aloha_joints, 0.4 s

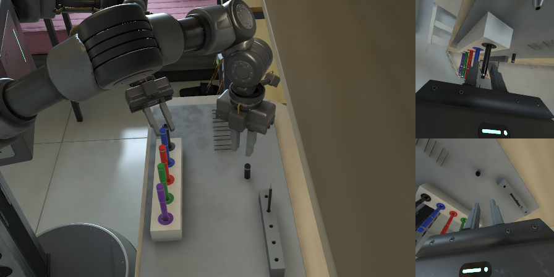R joints 125 21 -137 82 -68 38 -84, 586 -299 1060, -7 -5 -100, 73 -69 -1, 22. L joints 73 17 -82 119 -38 -28 91, 437 -130 1002, 20 -85 -49, 97 23 0, 26. Torso joints 720. Base. Camera 382 -942 1742, 14 70 -70, 97 -24 -4
[1.283, 0.301, -1.428, 2.081, -0.656, -0.484, 1.589, 0.24, 2.189, 0.369, -2.387, 1.428, -1.195, 0.665, -1.471, 0.20, 0.720, 0.000, 0.000, 0.000]

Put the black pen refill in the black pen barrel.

[1.281, 0.305, -1.427, 2.083, -0.655, -0.483, 1.587, 0.24, 2.162, 0.481, -2.433, 1.229, -1.223, 0.665, -2.258, 0.20, 0.721, 0.000, 0.000, 0.000]
